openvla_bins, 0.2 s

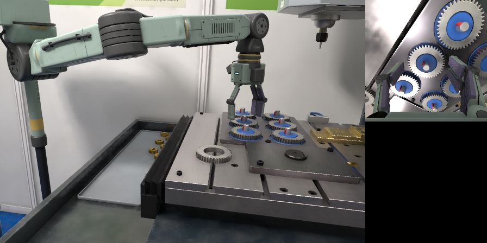R 184 -23 828, -2 96 26, 86 -11 49, 89. Base. Camera 1111, 4 -95 -29

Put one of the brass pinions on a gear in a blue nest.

109 110 145 130 132 128 104 128 128 128
